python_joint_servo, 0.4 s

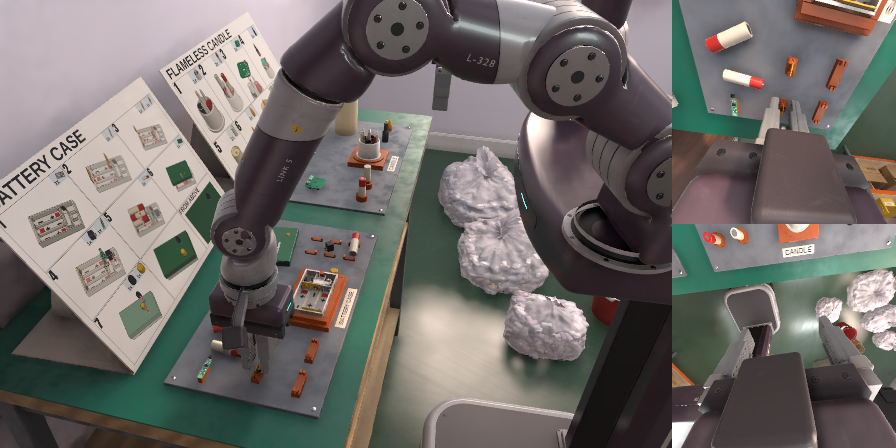R joints 29 -3 24 129 0 30 -29, 276 -308 999, 0 0 -100, 0 -100 0, 94. L joints 11 50 13 89 0 27 -106, 487 272 837, 0 0 -100, -100 7 0, 16. Torso joints 723. Camera 295 755 1418, 14 -80 -58, -98 -18 0
right.servo_j([0.507, -0.057, 0.427, 2.251, 0.001, 0.521, -0.509])
right.gripper.move(0.094)
left.servo_j([0.195, 0.880, 0.231, 1.562, 0.006, 0.467, -1.846])
left.gripper.move(0.016)
torso.move(0.723)

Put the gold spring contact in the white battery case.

left.servo_j([0.195, 0.875, 0.234, 1.567, 0.006, 0.458, -1.846])
left.gripper.move(0.000)
